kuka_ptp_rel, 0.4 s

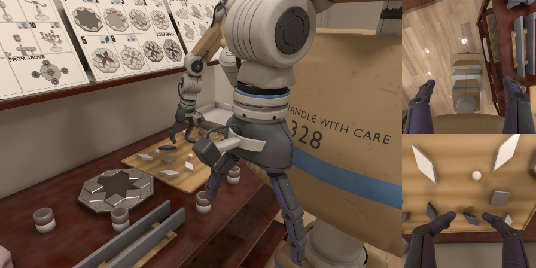R joints 55 140 -115 116 -25 -5 54, -51 -650 837, 4 -24 -97, 99 15 1, 50, tips 0 -34 146, 0 33 147. L joints 125 -14 -89 87 -84 32 -77, 283 -31 1032, 0 0 -100, 0 -100 0, 126, tips 0 75 146, 0 -74 147. Torso joints 468. Base. Camera 513 140 1276, -59 -70 -40, -77 64 1

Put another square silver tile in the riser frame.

R: PTP_REL {A1 -2.63, A2 0.56, A3 -16.64, A4 -11.39, A5 17.62, A6 10.53, A7 -7.39}
R: GRIP(50.3)
L: PTP_REL {A1 -0.27, A2 0.01, A3 -0.12, A4 0.15, A5 0.14, A6 -0.24, A7 0.13}
SET_torso({t1 1.7})
